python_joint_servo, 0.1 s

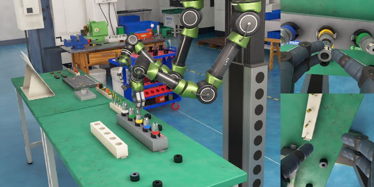R joints 41 11 127 38 -112 141, 424 -438 204, 0 0 -100, -93 -36 0, 42, tips 0 -30 145, 12 29 147, -12 29 147. L joints -25 24 99 37 -101 128, 534 -57 161, 0 0 -100, -1 -100 0, 10, tips 0 13 145, 12 -13 146, -12 -15 147. Torso joints 666. Base. Camera 1300 1588 781, -41 -86 -29, -89 45 -6
right.servo_j([0.720, 0.196, 2.220, 0.661, -1.953, 2.454])
right.gripper.move(0.042)
right.move_thumb(0.000, -0.030, 0.145)
right.move_index(0.012, 0.029, 0.147)
right.move_middle(-0.012, 0.029, 0.147)
left.servo_j([-0.428, 0.423, 1.722, 0.641, -1.765, 2.242])
left.gripper.move(0.010)
left.move_thumb(0.000, 0.013, 0.145)
left.move_index(0.012, -0.013, 0.146)
left.move_middle(-0.012, -0.015, 0.147)
torso.move(0.666)
base.move(0.000, 0.000, 0.000)

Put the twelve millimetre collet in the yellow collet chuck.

right.gripper.move(0.043)
right.move_index(0.012, 0.030, 0.147)
left.servo_j([-0.425, 0.417, 1.726, 0.643, -1.760, 2.237])
left.gripper.move(0.000)
left.move_thumb(0.000, 0.005, 0.142)
left.move_index(0.012, -0.006, 0.144)
left.move_middle(-0.012, -0.007, 0.144)
